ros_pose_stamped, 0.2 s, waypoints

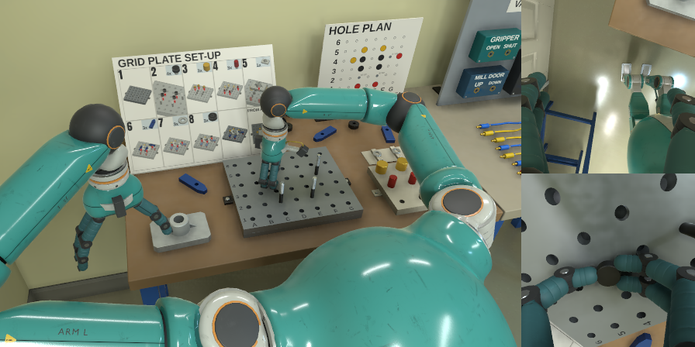R 516 -109 25, -1 -1 -100, -71 70 0, 16, tips 0 -18 129, 12 14 130, -12 15 130. L 339 298 189, 0 1 -100, 0 -100 -1, 126, tips 0 75 145, 12 -74 147, -12 -74 147. Base. Camera -208 360 787, 65 -39 -65, -49 -87 3
right_pose: {position: {x: 0.5157, y: -0.1088, z: 0.0255}, orientation: {x: 0.386, y: -0.923, z: 0.004, w: 0.005}}
right_gripper: {position: 0.0159}
right_thumb: {thumb_x: 0.0000, thumb_y: -0.0184, thumb_z: 0.1292}
right_index: {index_x: 0.0115, index_y: 0.0138, index_z: 0.1305}
right_middle: {middle_x: -0.0115, middle_y: 0.0154, middle_z: 0.1299}
left_pose: {position: {x: 0.3388, y: 0.2976, z: 0.1893}, orientation: {x: -1.000, y: 0.000, z: 0.000, w: 0.003}}
left_gripper: {position: 0.1261}
left_thumb: {thumb_x: 0.0000, thumb_y: 0.0751, thumb_z: 0.1455}
left_index: {index_x: 0.0115, index_y: -0.0741, index_z: 0.1465}
left_middle: {middle_x: -0.0115, middle_y: -0.0741, middle_z: 0.1465}
base: {forward: 0.0000, left: 0.0000, turn_left: 0.000}

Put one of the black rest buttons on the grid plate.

right_pose: {position: {x: 0.5157, y: -0.1088, z: 0.0255}, orientation: {x: 0.382, y: -0.924, z: 0.004, w: 0.005}}
right_gripper: {position: 0.0142}
base: {forward: 0.0002, left: -0.0001, turn_left: 0.000}
